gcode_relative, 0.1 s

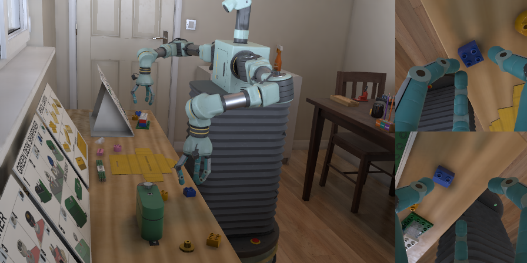R 399 -381 78, -1 0 -100, -99 -10 1, 76, tips 0 -46 147, 40 23 147, -40 23 147. L 353 623 57, 0 1 -100, 98 19 0, 29, tips 0 46 147, 9 -5 147, -10 -6 147. Base. Camera 686 1840 598, -25 -92 -29, -97 24 7

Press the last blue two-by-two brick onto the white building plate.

T1 G91 G1 X0.0 Y0.0 Z0.0 A0.0 B0.0 C0.0 S76.5
T2 G91 G1 X0.0 Y-2.4 Z-4.2 A0.0 B0.0 C-0.2 S27.6
